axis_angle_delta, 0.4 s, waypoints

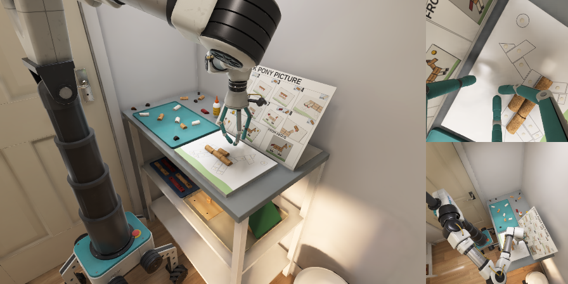R 417 -355 51, 0 0 -100, -99 13 0, 32, tips 0 -47 199, 8 4 200, -9 5 199. Base. Camera -180 -805 532, 61 57 -55, 68 -73 0

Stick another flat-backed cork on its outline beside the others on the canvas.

position: 4.9 16.2 1.4; rotation: -0.02 -0.01 1.00 9.4; gripper: 3.2; thumb: 0.0 0.0 0.0; index: -0.1 0.0 0.0; middle: 0.0 0.0 0.0
base: 0.0 0.0 0.0
